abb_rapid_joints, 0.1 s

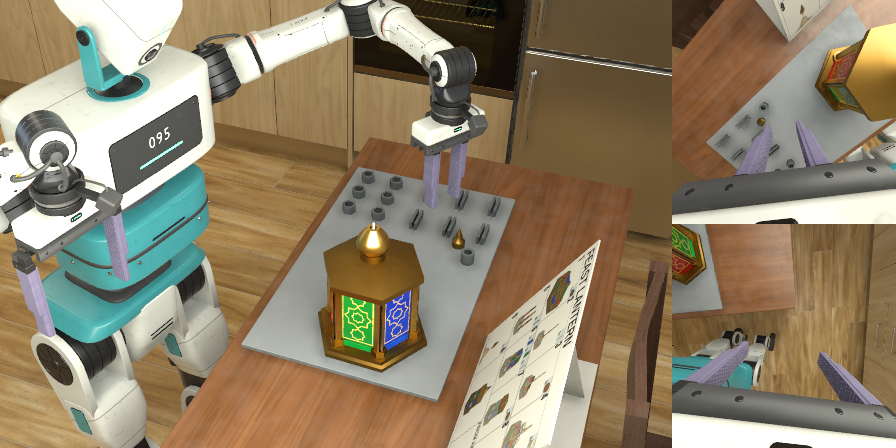R joints 121 71 -77 127 126 -115 66, 274 -291 1167, 0 0 -100, 0 -100 0, 128. L joints 116 54 -110 87 -75 92 11, 497 342 1060, 0 0 -100, -34 -94 1, 44. Torso joints 397. Base. Camera 1096 -835 1997, -46 65 -61, 82 57 -1
T_ROB_R: MoveAbsJ [120.8,70.8,-77.1,127.1,126.3,-115.3,66.0], vmax, fine, tool0;
T_ROB_R: g_MoveTo 128.0;
T_ROB_L: MoveAbsJ [116.2,53.9,-110.3,87.1,-74.7,92.2,10.9], vmax, fine, tool0;
T_ROB_L: g_MoveTo 44.2;
Set_torso [396.9];
Set_base [0.0,0.0,0.0];

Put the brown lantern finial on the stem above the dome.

T_ROB_R: MoveAbsJ [120.9,70.6,-77.0,127.0,126.4,-115.4,66.1], vmax, fine, tool0;
T_ROB_L: MoveAbsJ [117.0,55.1,-113.4,85.9,-75.0,90.7,16.4], vmax, fine, tool0;
T_ROB_L: g_MoveTo 41.2;
Set_torso [396.0];
Set_base [0.2,0.0,0.0];
